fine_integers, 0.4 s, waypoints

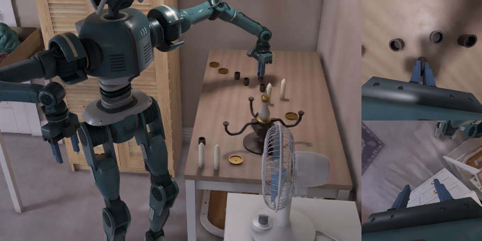R 316 -376 1082, 9 2 -100, -29 96 -1, 60. L 64 766 879, 0 0 -100, -97 26 0, 7. Base. Camera 1464 -779 1940, -68 50 -54, 61 79 -3
31613,-37624,108162,-4476,30214,110,6028,6374,76619,87896,19084,-24896,-11,748,0,0,0

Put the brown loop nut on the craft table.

31609,-37637,108155,-4476,30213,109,6028,6341,76594,87174,19101,-24892,-25,486,0,1,-1
